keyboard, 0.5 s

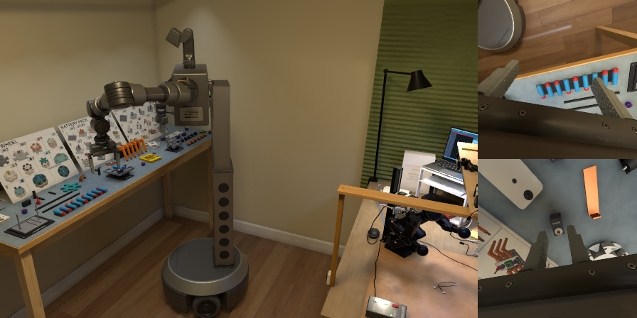R -548 833 2687, 1 100 0, 57 0 -82, 30. L -622 697 1677, 0 100 0, -79 0 -61, 110. Base. Camera 900, 0 36 93, 100 0 0

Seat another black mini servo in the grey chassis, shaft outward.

R> a2 f28 s1 q1
